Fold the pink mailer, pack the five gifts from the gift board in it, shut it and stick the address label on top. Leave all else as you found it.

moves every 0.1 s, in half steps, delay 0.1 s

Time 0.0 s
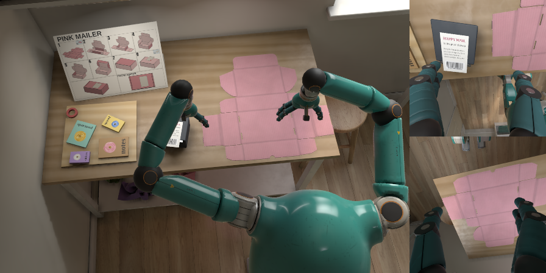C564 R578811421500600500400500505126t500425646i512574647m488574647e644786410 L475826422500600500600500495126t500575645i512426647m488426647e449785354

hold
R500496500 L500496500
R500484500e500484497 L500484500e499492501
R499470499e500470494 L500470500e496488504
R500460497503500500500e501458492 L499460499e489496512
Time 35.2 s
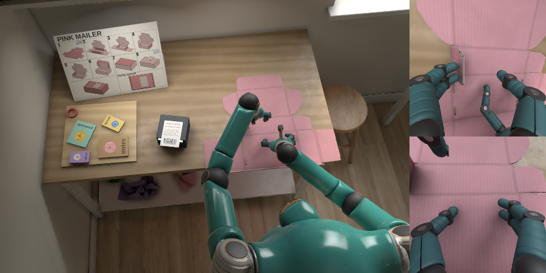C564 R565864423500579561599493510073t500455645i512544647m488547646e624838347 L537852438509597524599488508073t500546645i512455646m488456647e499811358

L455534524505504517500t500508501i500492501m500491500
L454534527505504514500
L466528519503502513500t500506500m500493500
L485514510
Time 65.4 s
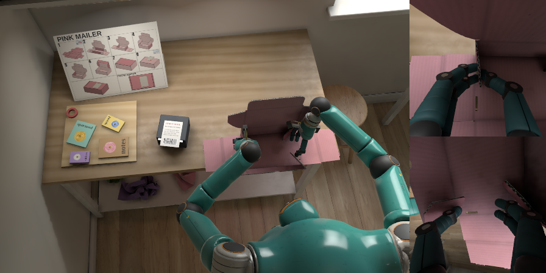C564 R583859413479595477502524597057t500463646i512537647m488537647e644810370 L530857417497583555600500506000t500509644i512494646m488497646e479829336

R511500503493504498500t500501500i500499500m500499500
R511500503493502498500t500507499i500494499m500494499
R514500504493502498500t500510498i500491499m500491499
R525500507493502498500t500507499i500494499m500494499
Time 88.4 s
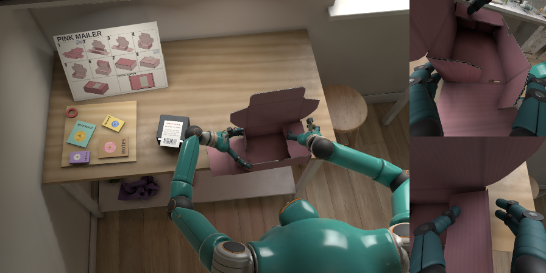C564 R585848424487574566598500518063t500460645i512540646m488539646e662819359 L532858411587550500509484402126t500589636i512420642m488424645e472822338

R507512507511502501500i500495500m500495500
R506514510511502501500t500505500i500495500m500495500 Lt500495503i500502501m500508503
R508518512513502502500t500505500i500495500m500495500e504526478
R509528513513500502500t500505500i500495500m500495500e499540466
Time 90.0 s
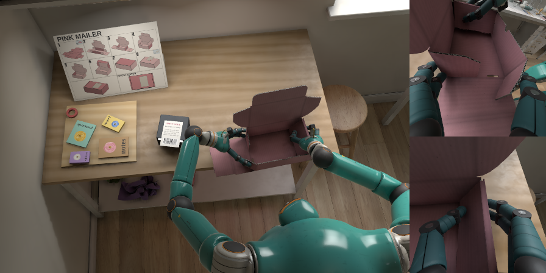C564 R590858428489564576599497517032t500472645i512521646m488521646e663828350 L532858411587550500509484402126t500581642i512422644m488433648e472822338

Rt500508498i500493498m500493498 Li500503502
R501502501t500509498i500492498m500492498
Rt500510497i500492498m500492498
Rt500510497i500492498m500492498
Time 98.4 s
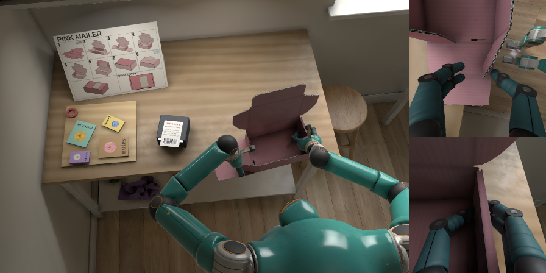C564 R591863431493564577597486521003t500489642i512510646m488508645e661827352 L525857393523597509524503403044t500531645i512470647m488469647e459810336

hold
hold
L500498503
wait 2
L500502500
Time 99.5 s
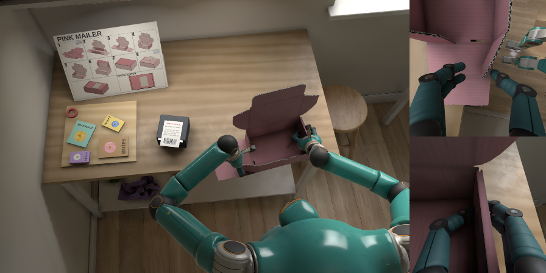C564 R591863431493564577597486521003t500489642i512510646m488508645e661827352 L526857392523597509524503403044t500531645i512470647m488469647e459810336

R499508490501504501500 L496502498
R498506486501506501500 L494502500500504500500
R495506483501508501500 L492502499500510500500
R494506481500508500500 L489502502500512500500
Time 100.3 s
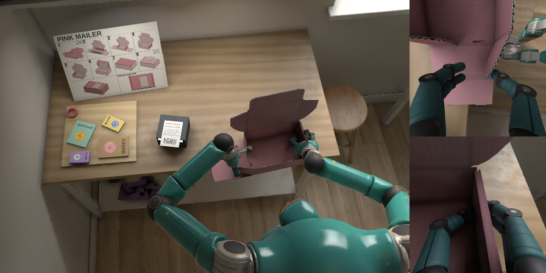C564 R589863426500563578598486511003t500489642i512509646m488508645e657832349 L521857393524597506513503401044t500531645i512470647m488469647e457808335

R495510488e487518488 L490502506500506500500
R499518493e488520481
R500522494e493518483
R500522494497502500500
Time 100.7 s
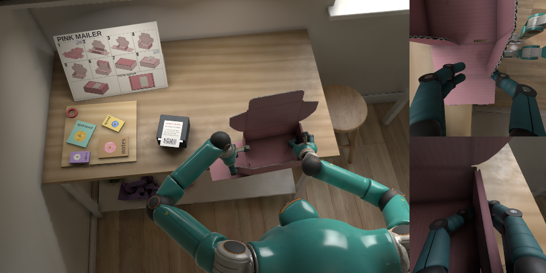C564 R588863425502562578599486509003t500489642i512509646m488509645e655835347 L520857394524597506510504401045t500531646i512470647m488469647e457808335

hold
hold
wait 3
L499496501
hold
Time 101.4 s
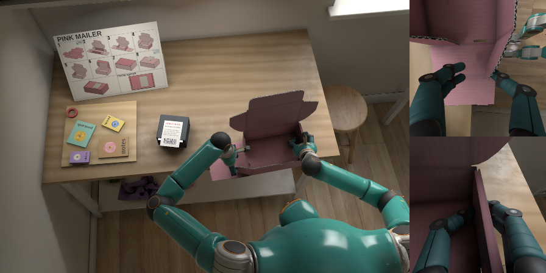C564 R588863424502562578599486508003t500489642i512509646m488509645e654835347 L520857394524597506510503401045t500531646i512470647m488469647e457808335

L500498503
hold
hold
L512500487500490500500
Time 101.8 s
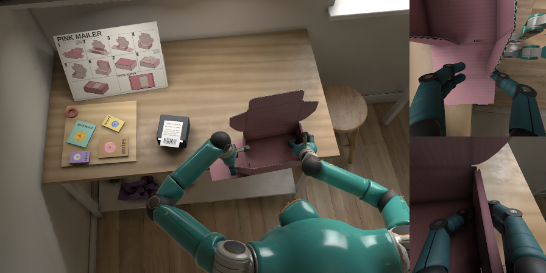C564 R588863424502562578599486508003t500489642i512509646m488509645e654835347 L520857394524597506510503401045t500531646i512470647m488469647e457808335

L524500482500480500500
L523500520500484500500
L518500562
L520500565
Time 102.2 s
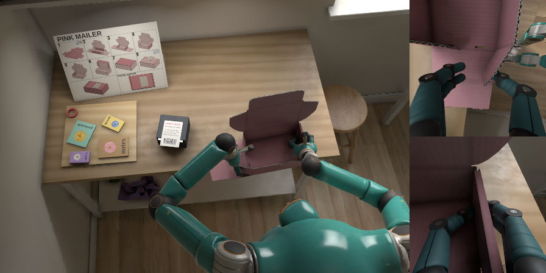C564 R588863424502562578599486508003t500489642i512509646m488509645e654835347 L524857398523597508520503402045t500532646i512470647m488470647e461809339

L523500544
L516498521t500498500
hold
hold
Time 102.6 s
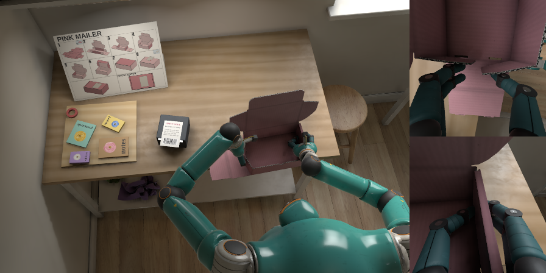C564 R588863424502562578599486508003t500489642i512510646m488509645e654835347 L528857404523597508520503402045t500532646i512470647m488470647e465809343

Lt500498499
hold
Lt500498499
L500502503
Lt500498500
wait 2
L505506503501490499500t500497500i500503500m500503500
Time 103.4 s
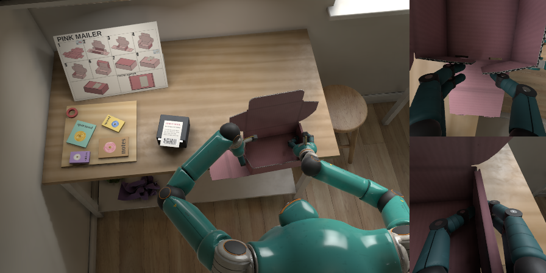C564 R588863424502562578599486508003t500489642i512509646m488509645e654835347 L528857404523597508520503402044t500531645i512470647m488470647e465809343

L512508505501478499500t500490498i500508499m500508499
L515510505501474499500t500484496i500513497m500513497
L517508507501476499500t500485496i500512497m500512497e508506503
L527510506500486500500t500495499i500504499m500504499e516504509
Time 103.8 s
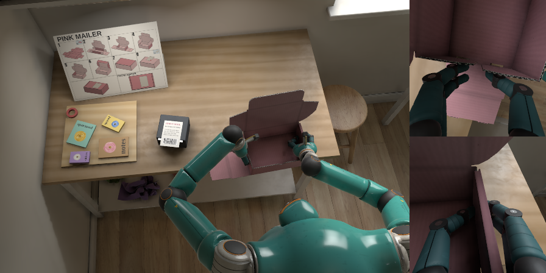C564 R588863424502562578599486508003t500489642i512509646m488509645e654835347 L531859405522597513536504407019t500517642i512481645m488481644e467811343

L541510507t500507502i500495501m500495501e527506516
L545508506500508500500t500522504i500482503m500482503
L541506507499514501500t500511503i500492502m500493502
L531504505497514500500t500516501i500486501m500489501
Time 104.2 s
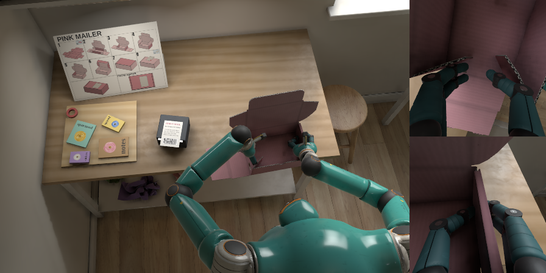C564 R588863424502562578599486508003t500489642i512509646m488509645e654835347 L539860406522597512533504406043t500530645i512470647m488470647e473812347

L521502505497510500500t500508500i500493500m500497500
L514502506499508501500t500517499i500484499m500488500
L512502505499506501500t500510500i500491500m500495500
L511502503500504500500t500516499i500484499m500489500
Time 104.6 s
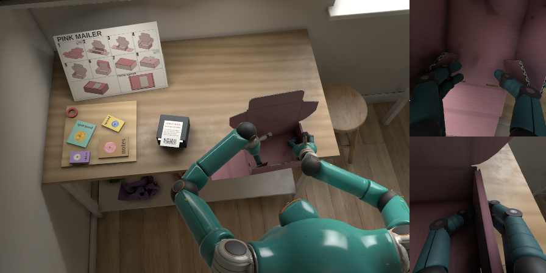C564 R588863424502562578599486508003t500489642i512509646m488509645e654835347 L543860407523597509527502404066t500544645i512459646m488463647e476811350

L508502503500504500500m500494500
L507502502t500517498i500481498m500486500
L507502502497502500500t500510499i500488499m500493500
L507502502497502500500t500511499i500486498m500491500
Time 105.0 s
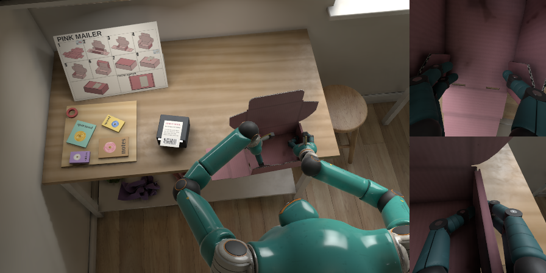C564 R588863424502562578599486508003t500489642i512509646m488509645e654835347 L545861407523597507524501403095t500559644i512443646m488451647e478811351

L505500503500502500500t500502500i500496499m500499500
L501500501t500491501i500502501m500502500
L499502501t500481501i500510501m500509500
L493502501500498500500t500470499i500520501m500517499
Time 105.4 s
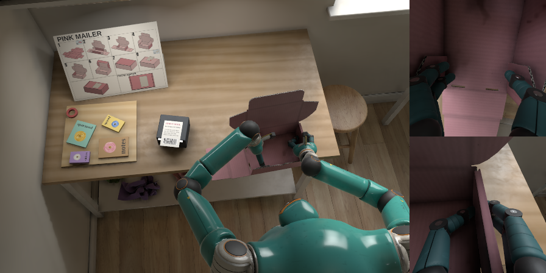C564 R588863424502562578599486508003t500489642i512509646m488509645e654835347 L545861407524597507524501403080t500548645i512447647m488454647e478811351

L493502501500496500500t500463494i500528499m500525497
L494500500t500468492i500526498m500524496
L494500500501498501500t500473491i500526495m500525494
L494502500501498501500t500491497m500512497
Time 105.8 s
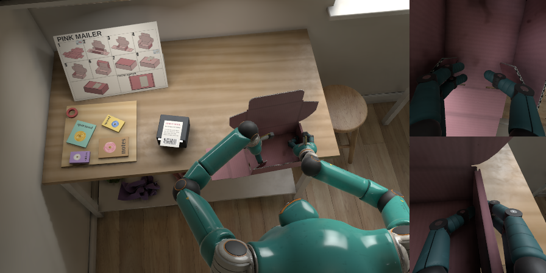C564 R588863424502562578599486508003t500489642i512509646m488509645e654835347 L543860407523597508526502403018t500512638i512475645m488480643e477811350

L493502498500496500500t500502502i500507498m500502500
L486500496501494499500t500511505i500497501m500493502
L479500495503492500500t500514506i500492503m500491504
L476500494503490500500t500517506i500488504m500488504
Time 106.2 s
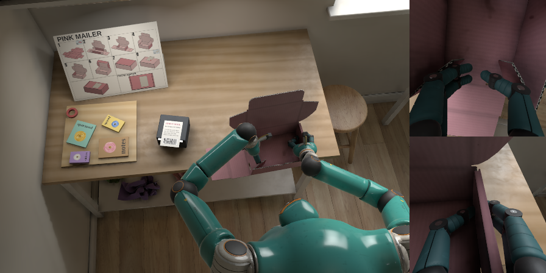C564 R588863424502562578599486508003t500489642i512509646m488509645e654835347 L540860406523597511531503405025t500520642i512479644m488478645e474812348

L478500496503490500500t500513504
L478500496503490500500t500516502i500489501m500490501
L476500494501490499500t500513501i500493501
L468494488t500511500i500495500m500495500
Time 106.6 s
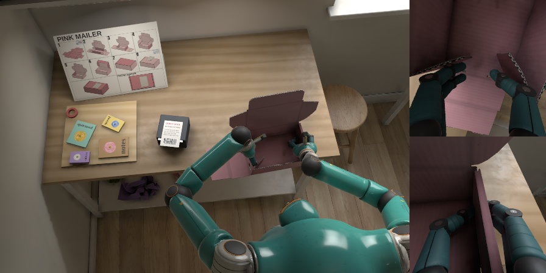C564 R588863424502562578599486508003t500489642i512509646m488509645e654835347 L534860404522597514538505407053t500538646i512468647m488468646e469812344

L460486482500498500500
L452486476t500501500
L448492471500498500500t500496500
L459496475507488496500t500494500
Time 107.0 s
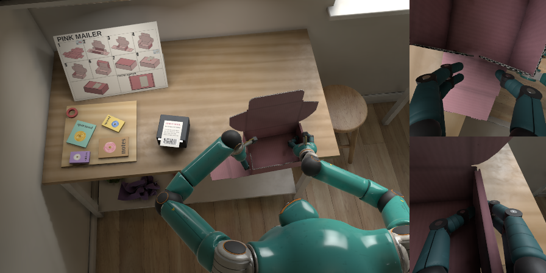C564 R588863424502562578599486508003t500489642i512509646m488509645e654835347 L525857399522596515538505408056t500540646i512466646m488466646e461811338

L473498476516478491500
L482500476519472488500
L483500478519472488500e465510440
L483500478519472488500
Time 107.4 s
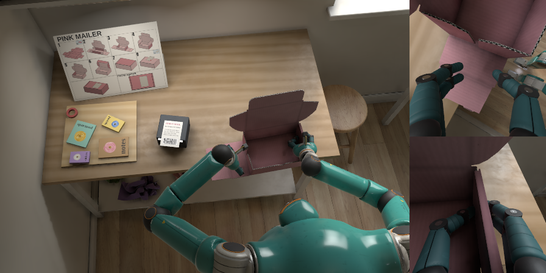C564 R588863424502562578599486508003t500489642i512509646m488509645e654835347 L520856394525591534558514420052t500536646i512466646m488466646e452813325

L483498478519472488500
L483500478519472488500
L484500479520472490500
L484500479520472490500
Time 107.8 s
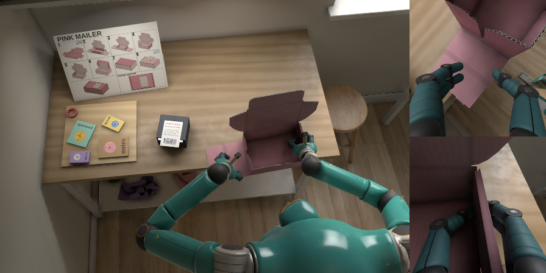C564 R588863424502562578599486508003t500489642i512509646m488509645e654835347 L516856389523582553575520437052t500535646i512466646m488466646e448817311

L483500478519472488500t500501500i500498500m500498500
L484502476519472488500
L484506476519472488500
L483510475520472490500
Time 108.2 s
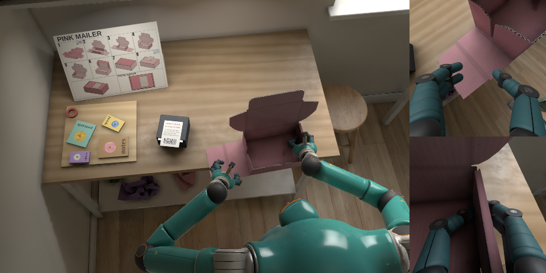C564 R588863424502562578599486508003t500489642i512509646m488509645e654835347 L513856385518573566587520455054t500536646i512465646m488465646e449824295

L483512475520472490500
L482514473519472488500
L482516473519472488500t500502500i500498500m500498500e538534413
L483518472520472490500e548534412
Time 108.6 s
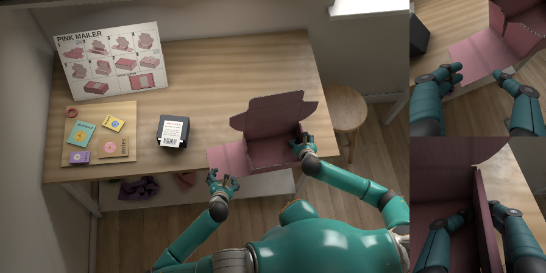C564 R588863424502562578599486508003t500489642i512509646m488509645e654835347 L509858379508561579596517478055t500536646i512464646m488464646e455832277

L483518472520472490500t500502500
L480520472520472490500
L482518473520472490500
L482522476520472490500
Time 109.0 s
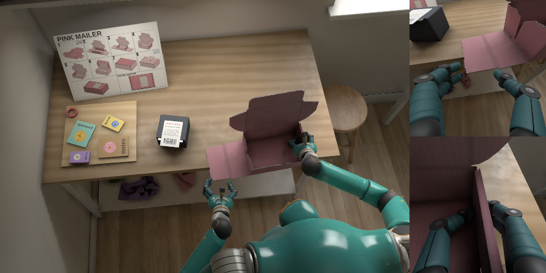C564 R588863424502562578599486508003t500489642i512509646m488509645e654835347 L504862373495548588599511500058t500538646i512463646m488463646e470839257

L481532482520470490500
L485548495520470490500e616528450
L490556506518474490500
L495538507510484494500
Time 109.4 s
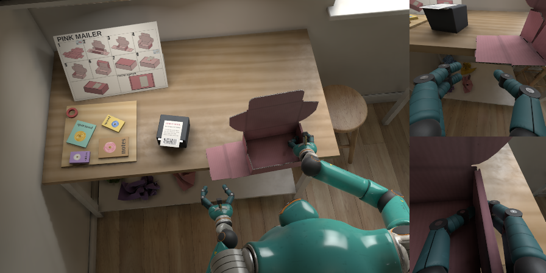C564 R588863424502562578599486508003t500489642i512509646m488509645e654835347 L501871371479536591597501522058t500538646i512463646m488463646e494844246

L500514503
hold
L499502501
L498502504
R502524496 L496500517
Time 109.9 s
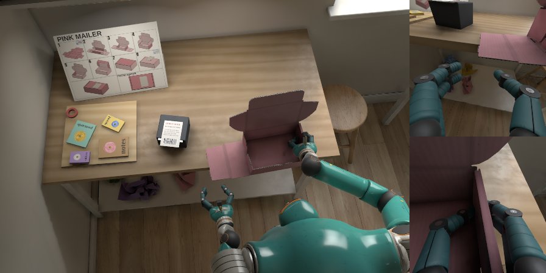C564 R588863424502562578599486508003t500489642i512509646m488509645e654835347 L500872372477534591597500525058t500538646i512463646m488463646e498845246

L493500531t500504500i500496500m500496500
R502526496 L492502539500502500500t500505500i500495500m500495500
L492498536t500504500i500496500m500496500
L490476522500502500500t500509500i500491500m500491500e466500522
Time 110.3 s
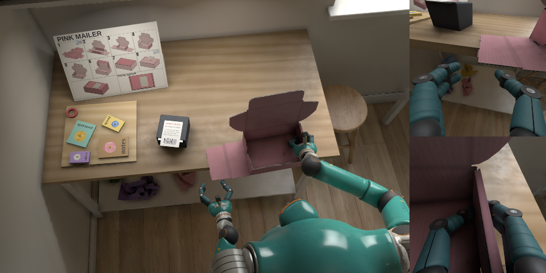C564 R588863424502562578599486508003t500489642i512509646m488509645e654835347 L499872378477534591597500524065t500542646i512460646m488460646e495848253

L488454508500504500500t500504500i500496500m500496500e447490512
L487440506497514500500t500512500i500489500m500489500
L488436511493524498500t500506500i500496500m500496500
L495428518490530498500t500514499i500489500m500489500
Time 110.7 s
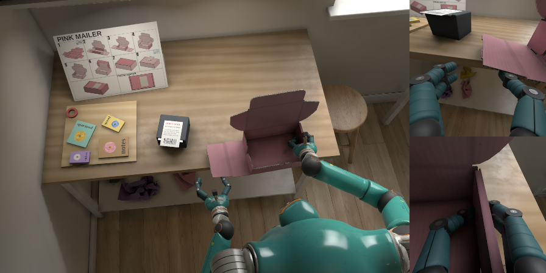C564 R588863424502562578599487508003t500489642i512510646m488508645e654835347 L497862380484535592599500517082t500551646i512451647m488451647e477843257

L506424522486530499500t500513499i500492500m500492500e368434569
L523428523483528499500t500512498e391436586
L537434526480524499500e423450597
L546442534479518500500e453468616
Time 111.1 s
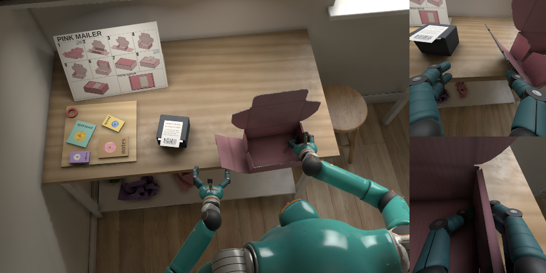C564 R588863424502562578599487508003t500489642i512510646m488508645e655835347 L500847384504545589600500495103t500563645i512443647m488443647e454830274

L548452545479512500500t500495501i500503500m500503500e479480631
L541466565480506502500t500488502e505492635
L536474583483500502500t500480502i500509501m500509501e525498633
L539480589484492500500t500472499i500517501m500517501e545504632
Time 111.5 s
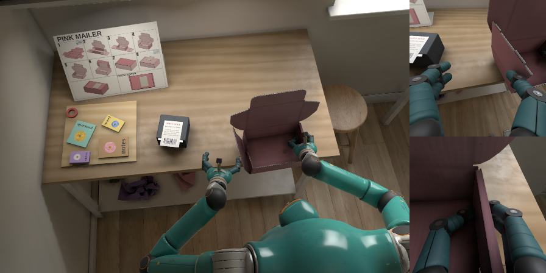C564 R588863424502562578599487508003t500489642i512510646m488509645e654835347 L510837398509559580599500488089t500552646i512446647m488446647e454828303

L542486580487486501500t500474497i500519500m500519500e559506621
L541494552489488502500t500474494i500522498m500521498
L538498528490492501500i500517497m500516497
L534502518492494499500t500524502i500489500m500489500
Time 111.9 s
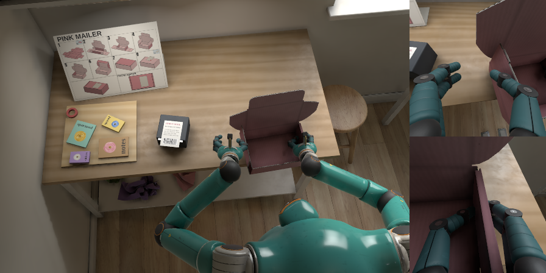C564 R588863424503562578599486508003t500489642i512510646m488509645e654835347 L518835409503566575600500496039t500524642i512467646m488467646e465829323

L533504516492496499500t500521505i500495501m500496501
L532512515490496501500t500530503i500487501m500488501
L529518512490496501500t500514500i500498500m500498500
L528520510492496499500t500513499i500497500m500497500
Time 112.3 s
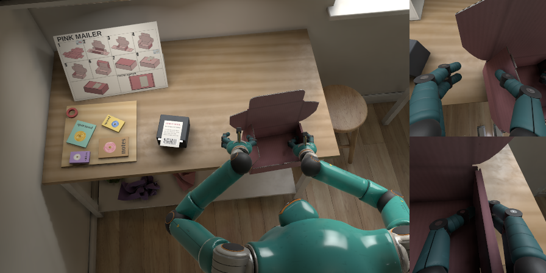C564 R588863424503562578599486508003t500489642i512510646m488509645e654835347 L525836412500571571600500499067t500545646i512461647m488461647e472829331

L531524510492494499500t500504499i500501500m500501500e528502523
L531534507492490499500t500498500e530506516
L525546504494488500500t500495500
L516548500503486500500t500495500
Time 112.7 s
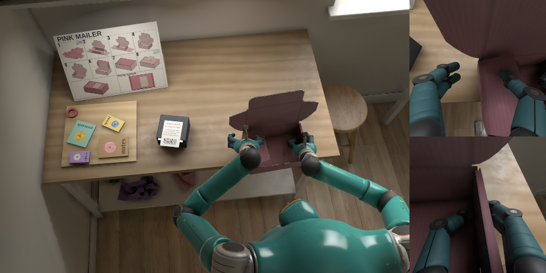C564 R588863424503562578599486508003t500489642i512510646m488509645e654835347 L531842413497575566600499505070t500547645i512460647m488460647e479831334

L506548498510482502500t500495500
L498548504520482504500t500495500
L495548512522486504500i500503500m500503500
L494542511515492505500t500485498i500512498m500512498e501514480
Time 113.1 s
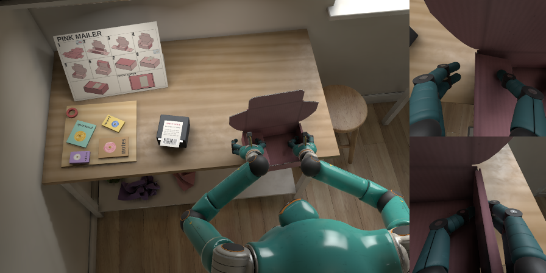C564 R588863424503562578599486508003t500489642i512510646m488509645e654835347 L532852414488567573599499517065t500543645i512460647m488461647e483837327

L495530507505498506500t500475495i500521496m500521496
L496522504500500506500t500483497i500514497m500514497
L494514502500500506500t500484497i500512498m500512498
L496508501t500486497i500510499m500510499
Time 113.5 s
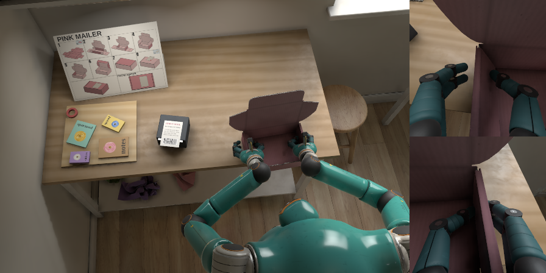C564 R588863424503562578599486508003t500489642i512510646m488509645e654835347 L532858415484564575598502519032t500527643i512478644m488478644e483838327

L496506501499498501500t500486497i500510499m500510499
Lt500487497i500509499m500509499
Lt500487496i500509498m500509498
Lt500485495i500509498m500509498
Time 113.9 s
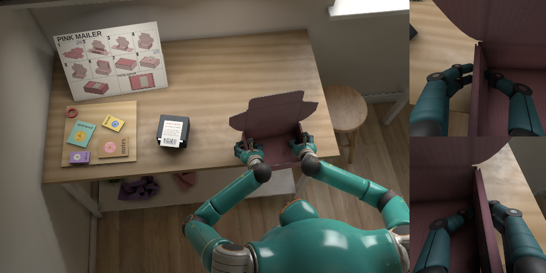C564 R588863424502562578599486508003t500489642i512510646m488509645e654835347 L532858415483564575598503519015t500519643i512487643m488487643e484838327

Lt500484495i500509498m500509498
Lt500483494i500510497m500510497
L494502502499500501500t500481493i500512496m500511496
Lt500480491i500513495m500513495
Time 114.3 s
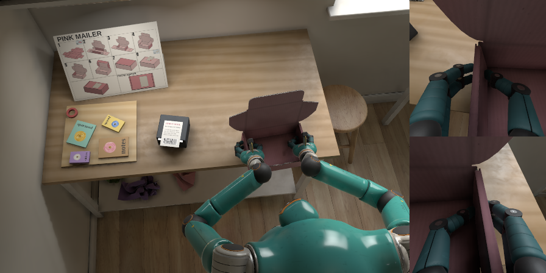C564 R588863424502562578599486508003t500489642i512510646m488509645e654835347 L532858414484564575598503519013t500518644i512488644m488488644e484838327

Lt500479491i500514495
Li500515494m500514494
Lt500478490m500514494
hold
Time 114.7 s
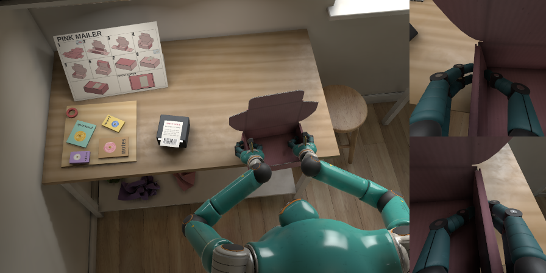C564 R588863424502562578599486508003t500489642i512510646m488509645e654835347 L532858414483564575598503519012t500518644i512488644m488489644e483838327

Lt500477489i500516493m500515493
hold
Lt500476488i500518492m500517492
hold
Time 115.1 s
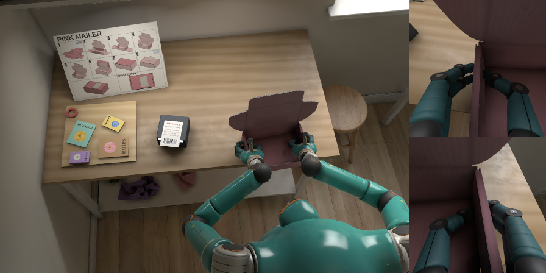C564 R588863424502562578599486508003t500489642i512510646m488509645e654835347 L532858414483564575598503519008t500515643i512490644m488490644e483838327

Lt500477488i500518492m500518492
Lt500484493i500514495m500513495
L499502501t500486494i500513495m500512496
Lm500512495
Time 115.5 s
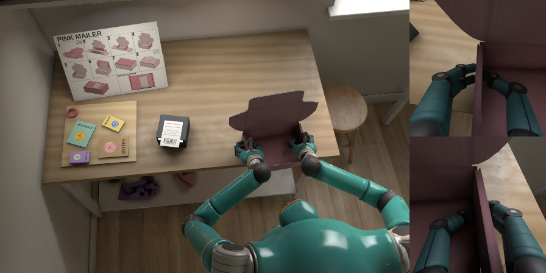C564 R588863424502562578599486508003t500489642i512510646m488509645e654835347 L531858414483564575598503519004t500512642i512492644m488492644e483838327

L501506504498500507500i500512495m500511495
L504514504496502520500t500487494i500510495m500509496
L505520506496502522500t500489496i500508497m500508497
L504526504t500492497i500507497m500506498
